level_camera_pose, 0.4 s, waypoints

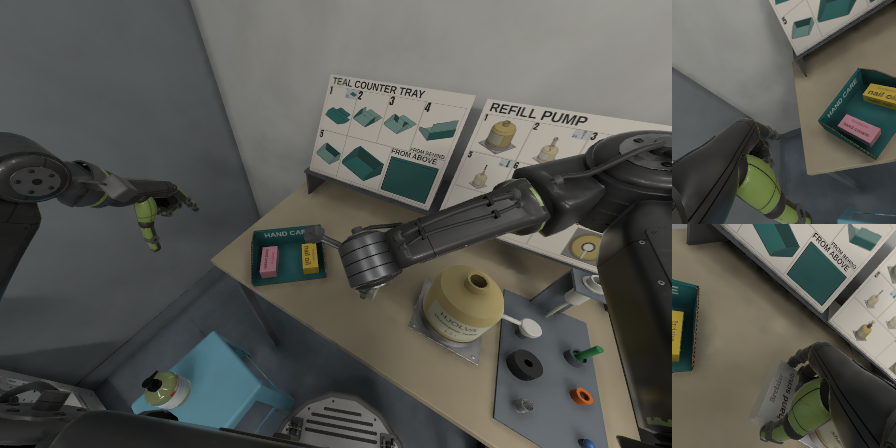R 83 432 269, 0 100 1, 52 0 85, 55, tips 15 -1 125, 15 94 126, 7 44 67, -10 40 59, -21 40 53. L -335 335 331, 0 100 0, -22 0 -98, 72, tips 15 12 123, 15 -106 124, 6 -44 74, -10 -40 66, -22 -39 60. Base. Head 8 45. Camera 1341, 0 71 71, 100 0 0
R521608317500600501552500585055t500500500i500500500m500500500r500500500l500500500 L416584333500600500478500402072t500500500i500500500m500500500r500500500l500500500 B500500500 E500500

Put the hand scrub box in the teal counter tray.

R499607328501600500531500595040t500518501i501482501m500500497r500500499l500501498 Lt499501500 E499500
